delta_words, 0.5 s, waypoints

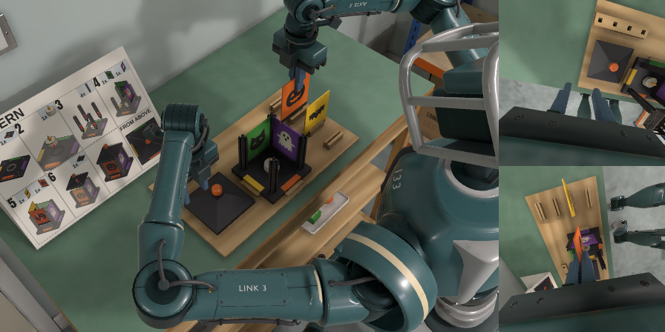R 98 786 844, 0 100 1, 71 0 -71, 2. L -121 860 606, 0 100 0, 71 0 71, 40. Base. Camera 1050, -1 79 61, 100 1 0

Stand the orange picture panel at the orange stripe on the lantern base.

R left 15 down 13 near 87 tipaway 0 close 2 L right 0 B500500500
